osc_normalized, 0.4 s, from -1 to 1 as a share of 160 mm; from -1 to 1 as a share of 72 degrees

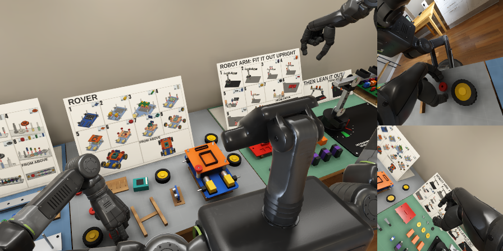R 461 -349 410, 0 0 -100, 91 42 0, 17, tips 15 24 124, 15 69 126, 7 44 74, -10 40 66, -21 40 59. L 280 341 18, 0 0 -100, 87 50 0, 39, tips 15 -19 124, 24 -74 125, 6 -74 125, -10 -40 66, -21 -39 59. Base. Camera -156 249 758, 73 -23 -64, -30 -95 0

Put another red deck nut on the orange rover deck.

[0.000, 0.000, 0.000, 0.000, 0.000, 0.000, 0.63, 0.000, 0.000, 0.000, 0.000, 0.000, 0.000, 0.000, 0.000, 0.000, 0.000, 0.000, 0.000, 0.000, 0.000, 0.000, 0.000, 0.000, 0.000, 0.000, 0.000, 0.000, 0.42, 0.000, -0.040, 0.000, 0.000, 0.042, 0.000, 0.000, 0.033, 0.000, 0.000, 0.000, 0.000, 0.000, 0.000, 0.000, 0.000, 0.000, 0.000]
